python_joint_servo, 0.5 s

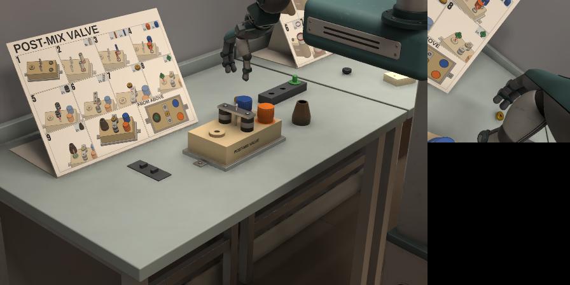R joints 10 59 114 -30 -2, 557 -71 138, -1 -2 -100, 99 -14 0, 49, tips 15 13 125, 21 78 126, 4 77 125. Torso joints 928. Base. Camera -622 1070 731, 67 -60 -43, -67 -75 1
arm.servo_j([0.170, 1.031, 1.992, -0.524, -0.038])
arm.gripper.move(0.049)
arm.move_thumb(0.015, 0.013, 0.125)
arm.move_index(0.021, 0.078, 0.126)
arm.move_middle(0.004, 0.077, 0.125)
torso.move(0.928)
base.move(0.000, 0.000, 0.000)

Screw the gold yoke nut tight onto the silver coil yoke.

arm.servo_j([0.278, 1.252, 1.588, -0.340, -0.004])
arm.gripper.move(0.044)
arm.move_thumb(0.015, 0.016, 0.125)
arm.move_index(0.021, 0.075, 0.126)
arm.move_middle(0.004, 0.075, 0.125)
